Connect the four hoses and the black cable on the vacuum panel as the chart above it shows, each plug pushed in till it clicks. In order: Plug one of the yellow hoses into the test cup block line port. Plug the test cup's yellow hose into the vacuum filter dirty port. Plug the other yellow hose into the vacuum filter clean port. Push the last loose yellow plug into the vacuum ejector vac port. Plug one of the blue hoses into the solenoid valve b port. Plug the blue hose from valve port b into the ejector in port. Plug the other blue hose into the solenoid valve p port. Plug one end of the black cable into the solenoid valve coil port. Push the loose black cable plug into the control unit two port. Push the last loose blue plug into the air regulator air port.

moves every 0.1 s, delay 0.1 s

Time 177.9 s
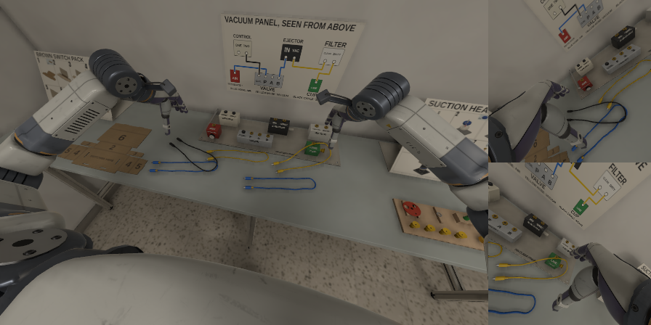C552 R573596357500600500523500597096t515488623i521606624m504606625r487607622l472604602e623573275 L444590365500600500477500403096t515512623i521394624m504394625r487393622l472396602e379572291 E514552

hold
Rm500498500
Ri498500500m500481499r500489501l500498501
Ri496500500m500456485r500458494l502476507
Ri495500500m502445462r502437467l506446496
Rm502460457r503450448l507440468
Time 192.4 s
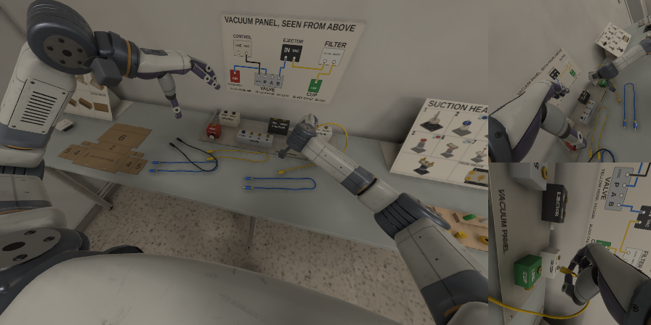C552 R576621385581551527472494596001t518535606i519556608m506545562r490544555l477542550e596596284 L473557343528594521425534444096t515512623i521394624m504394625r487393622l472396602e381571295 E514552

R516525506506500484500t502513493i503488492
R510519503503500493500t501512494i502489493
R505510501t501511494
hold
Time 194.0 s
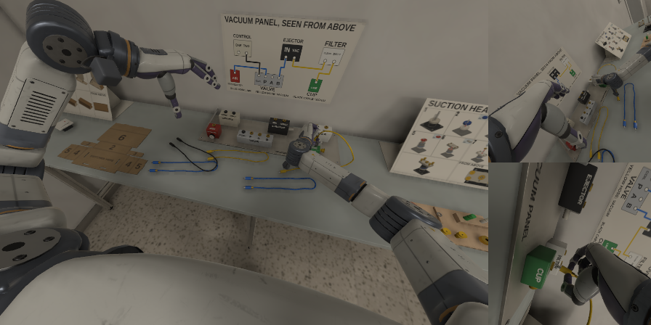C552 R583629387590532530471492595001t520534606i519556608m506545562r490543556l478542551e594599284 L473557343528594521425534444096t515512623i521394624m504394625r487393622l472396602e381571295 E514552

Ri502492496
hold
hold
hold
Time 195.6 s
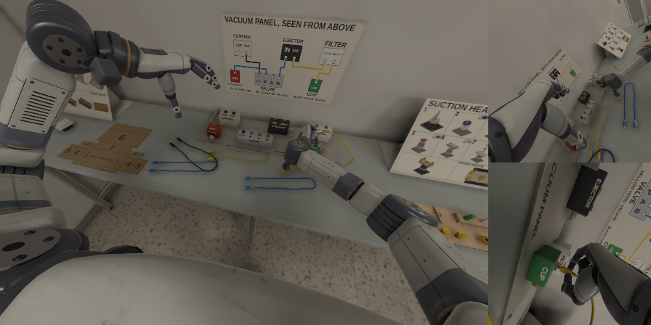C552 R583631387591532528471498596001t519535606i520557608m506545562r490543556l478542551e593599285 L473557343528594521425535444096t515512623i521394624m504394625r487393622l472396602e381571296 E514552

Rt501512494i501488492
Rt502514493i502487491
Rt503515492i502485490
Rt503517491i501483488
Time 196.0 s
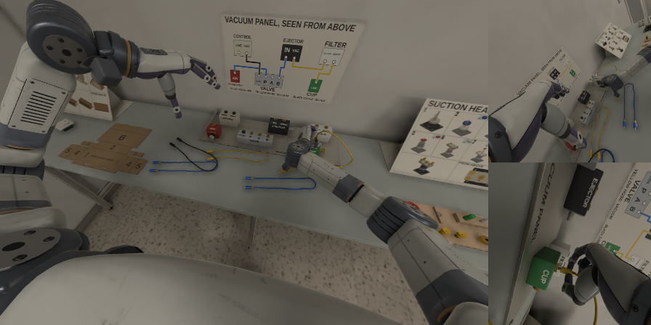C552 R583632387590531530471495595001t518535606i521557608m506545562r490543556l478542551e593599284 L473557343528594521425535444096t515512623i521394624m504394625r487393622l472396602e381571295 E514552

Rt504518490i503483488
hold
hold
hold
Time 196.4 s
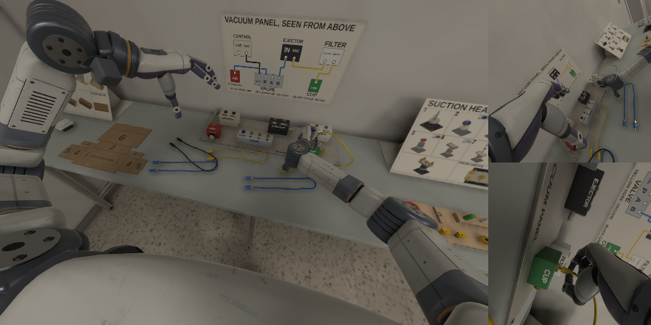C552 R583632387590531530471495595000t518535606i519556608m506545562r490543556l478542551e593600284 L473557343528594521425535444096t515512623i521394624m504394625r487393622l472396602e381571296 E514552

R500504500t505520488i505481486
R500507500501501500500t505523486i505479484
R500510499502501500500t505524485i505478483
R499512499
R500512500
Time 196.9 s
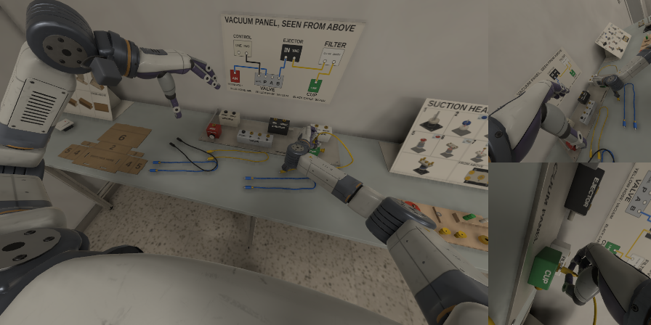C552 R583632387591531529471493596000t517536606i519556608m506545562r490543556l478542551e592600284 L473556343528594521425535444096t515512623i521394624m504394625r487393622l472396602e381571296 E514552

R500513500
R500513500
Rt504523484
hold
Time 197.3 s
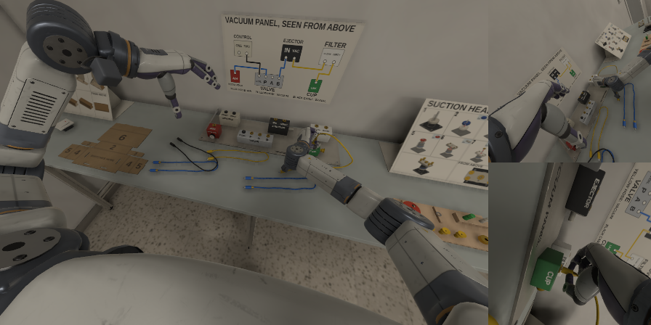C552 R583634387591530530471492596000t517536606i519557608m506545562r490543556l478542551e592601284 L473557343528594521425535444096t515512623i521394624m504394625r487393622l472396602e381571296 E514552

R500510499
R500511499
hold
R500512499
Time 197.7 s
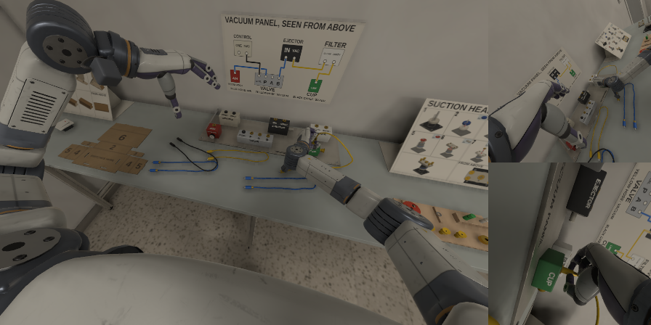C552 R583634388591530530471492596000t515536606i518557608m506545562r490543556l478542551e592601284 L473556343528594521425535444096t515512623i521394624m504394625r487393622l472396602e382571296 E514552

hold
R500511499499499500500
hold
hold
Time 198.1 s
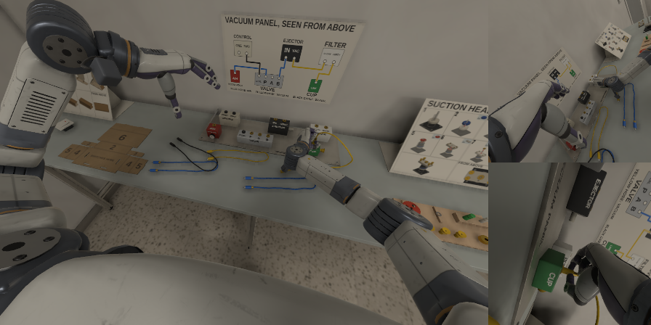C552 R583634388590530530471492595000t515537606i518557608m506545562r490543556l478542551e592601284 L473556343528594521425535444096t515512623i521394624m504394625r487393622l472396602e382571296 E514552

R501500501t504518489i504481488
R500499500t501506497i501493497
Rt500499500i500501500
R500500499t499497500i499503500
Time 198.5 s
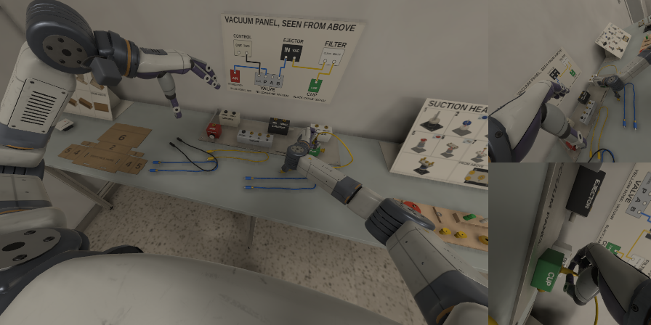C552 R582633387590531530471493595000t516536606i518557608m506545562r490543556l478542551e592601283 L473557343528594521425535444096t515512623i521394624m504394625r487393622l472396602e381571295 E514552

R500500499t500496500i500505499
R498500499t500491502i499509499m500499505r500498503l501498502
R492499498t501494501m500498507r500498506l500499503
R485497495t502497500i499504500m500499508r500498506l501498506
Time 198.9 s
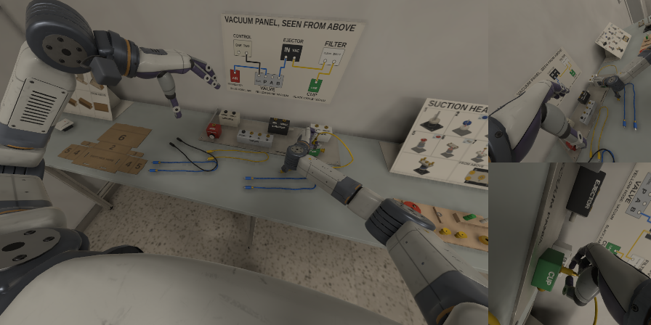C552 R582634387590531530471493595008t515530607i518563608m506545564r490542557l478541551e592601283 L473556343528594521425535444096t515512623i521394624m504394625r487393622l472396602e381571295 E514552

R475492492i500499500m500500506r500500502l500499504
R468487490500501502500t501501499i500499500m500500505r500500502
R471478491497501510500i500499500m500500503r500500502l500500502
R480470492494501518500
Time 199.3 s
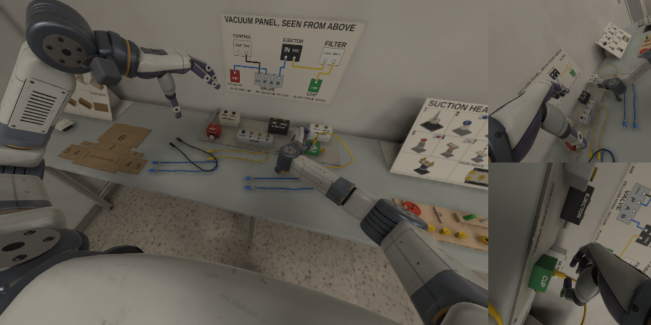C552 R571630383590533530471492595012t517528606i517566608m506543573r490541562l478539557e589602284 L473557343528594521425535444096t515512623i521394624m504394625r487393622l472396602e381571295 E514552

R488466493492502523500r500500502e508489505
R491468492492502525500r500500502l501500501
R491469491492502527500
R491471489492502527500l500500501
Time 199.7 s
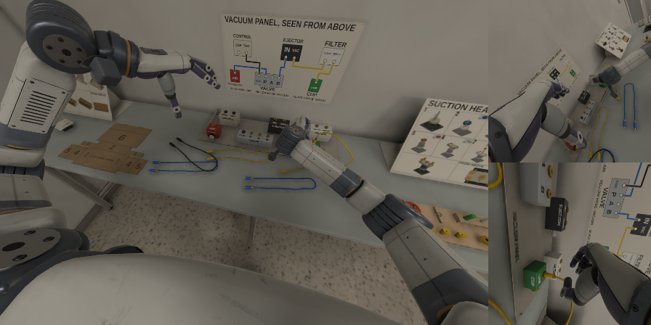C552 R565617379574563523475494597012t517528606i517566608m506543574r490541565l479539559e591598285 L473557343528594521425535444096t515512623i521394624m504394625r487393622l472396602e381571295 E514552

R493473486492501527500
R495477482493501527500
R498486479493502526500
R500495477493502527500
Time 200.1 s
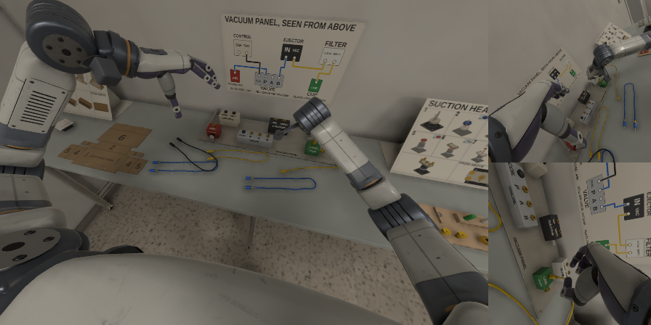C552 R561608372544589513479496598012t517528606i517566608m506543574r490541566l478539559e594598284 L473557343528594521425535444096t515512623i521394624m504394625r487393622l472396602e381571295 E514552

R501508478493502527500
R503518482493502526500
R504525487493502526500
R504529491494502527500
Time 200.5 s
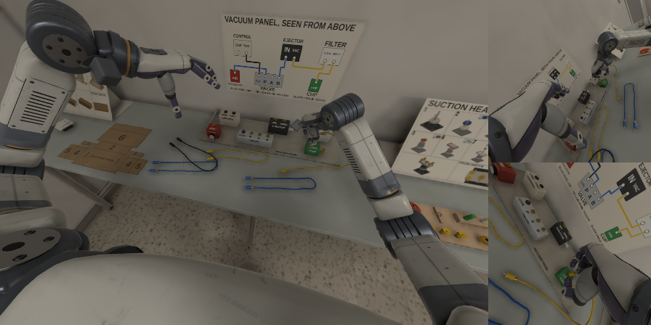C552 R560612364508600503482499598012t517528606i517566608m506543574r490541566l478539559e597606275 L473557343528594521425535444096t515512623i521394624m504394625r487393622l472396602e381571295 E514552

R504531494495502527500
R503531496495502526500
R502527498496501520500
R501522499498500513500
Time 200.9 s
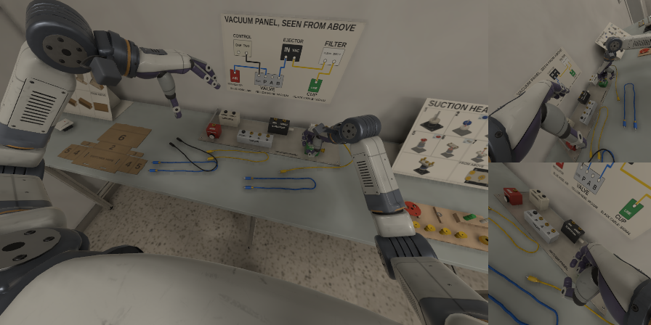C552 R560625361471595495485501599012t517528606i517566608m506543574r490541566l478539559e596613266 L473557343528594521425535444096t515512623i521394624m504394625r487393622l472396602e381571295 E514552

R500512500499500506500
hold
R500500500
hold
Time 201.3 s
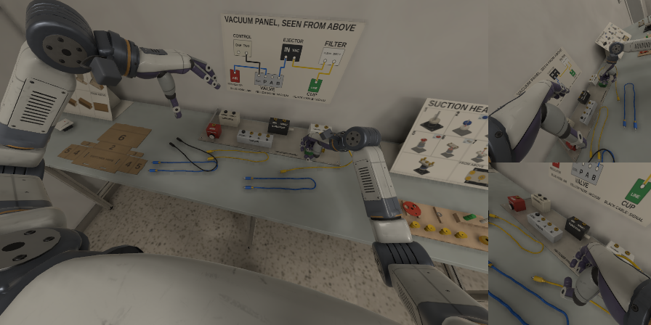C552 R560629361463593493484501599012t517528606i517566608m506543574r490541566l478539559e595615265 L473557343528594521425535444096t515512623i521394624m504394625r487393622l472396602e381571295 E514552

hold
R491496496500499500500
R482495492500497500500
R478511491501495500500
R480530492501494500500
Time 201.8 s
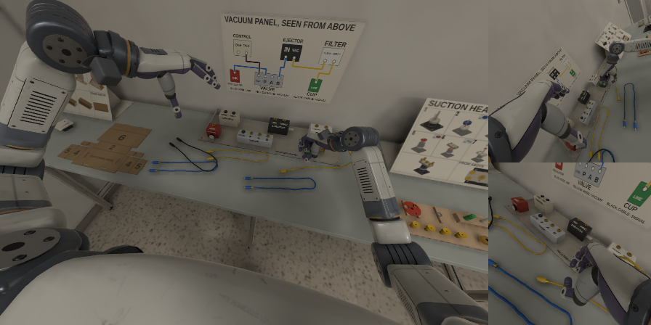C552 R557628359463593492483501598012t517528606i517566608m506543574r490541566l478539559e594615265 L473557343528594521425534444096t515512623i521394624m504394625r487393622l472396602e381571295 E514552

R486535494
R492527497500497501500
R498515499
R500505500
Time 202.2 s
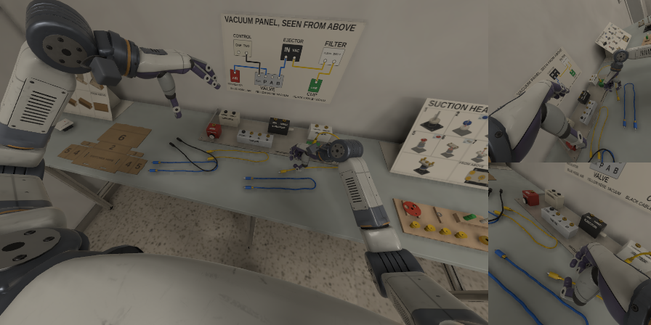C552 R551640356463593491477500597012t517528606i517566608m506543574r490541566l478539559e592619261 L473557343528594521425534444096t515512623i521394624m504394625r487393622l472396602e381571295 E514552

hold
hold
R495507499
R489514498501500499500
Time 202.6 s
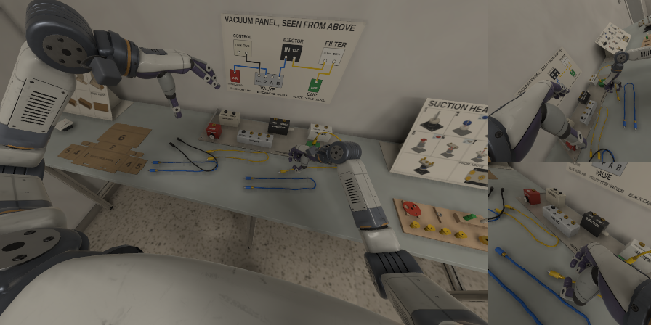C552 R551641356463593491476500597012t517528606i517566608m506543574r490541566l478539559e591619261 L473557343528594521425535444096t515512623i521394624m504394625r487393622l472396602e381571295 E514552

R486519497
R487518498
R491517498
R494514499
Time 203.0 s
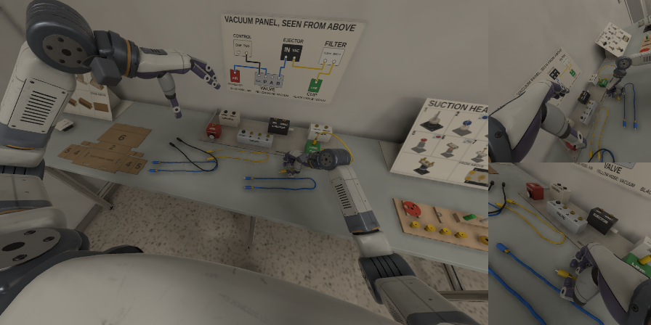C552 R545648355464593491476500597012t517528606i517566608m506543574r490541566l478539559e588622259 L473557343528594521425534444096t515512623i521394624m504394625r487393622l472396602e381571295 E514552

R498511500
R499507500
R500504500
Rt500505500i501495500
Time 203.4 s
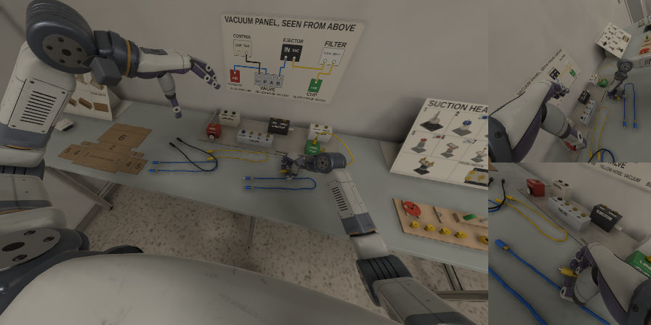C552 R544652356464593492476499597012t517528606i517566608m506543574r490541566l478539559e587623258 L473557343528594521425535444096t515512623i521394624m504394625r487393622l472396602e381571295 E514552

hold
Ri501495500
Ri500495500
Ri500495500
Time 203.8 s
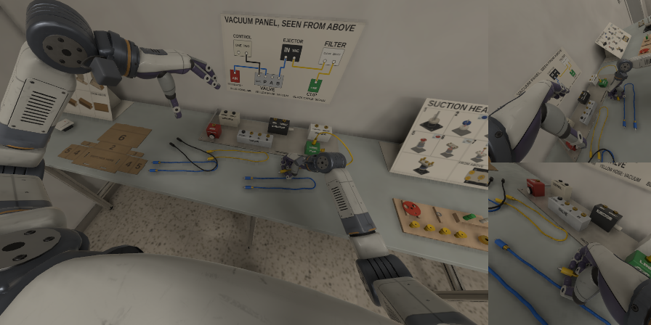C552 R544652356464593491476500597007t518530606i518561608m506543574r490541566l478539559e587623258 L473557343528594521425535444096t515512623i521394624m504394625r487393622l472396602e381571296 E514552

Rt499503500i500495500
Rt500504500i501495500
Rt500503499i501497498
Rt501510495i502490494m500500498r500500498l501500498
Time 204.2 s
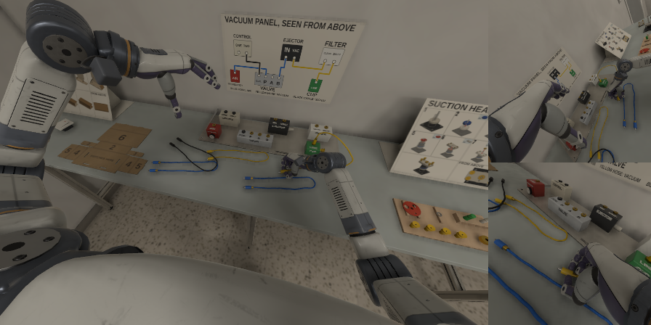C552 R544652356464593492476499597002t518532607i519556608m506543574r490541566l478539559e587623258 L473557343528594521425535444096t515512623i521394624m504394625r487393622l472396602e381571295 E514552

Rt501517491i503484490m500500497r500500497
Rt501518490i503483489m500500497l501500497
Rm500500497r500500497
Rt501518490m500500497r500500497l500500498
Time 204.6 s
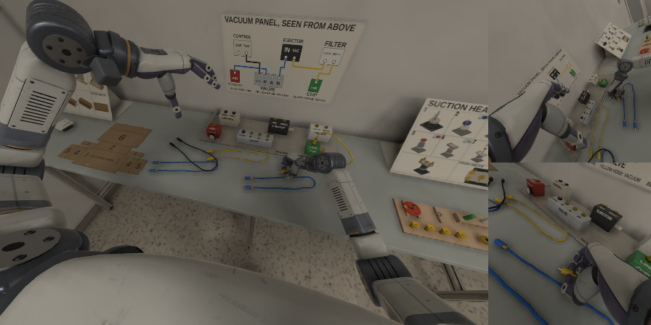C552 R544652356464593492476499597000t518534606i519555607m506543571r490540563l479539557e587623258 L473557343528594521425535444096t515512623i521394624m504394625r487393622l472396602e381571295 E514552

Ri503483489m500500497l500500498
Rm500500497r500500497l500501498
hold
R500502500t502518490m500500497r500501497l500501498
R500498500
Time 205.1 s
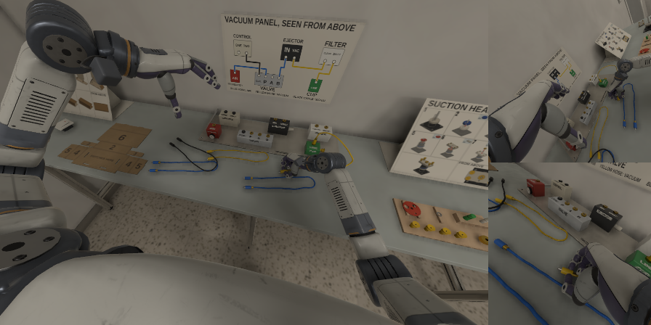C552 R544652356464593492476499597000t518534606i519555607m506543567r490540559l479540554e587623258 L473556343528594521425535444096t515512623i521394624m504394625r487393622l472396602e381571296 E514552

R500494500
R500488500t501517491i503484490m500501498r499501499l500501498
R500485500t501512494i502488493m500501498r499501498
R500482500t501508496i502491495m500501498
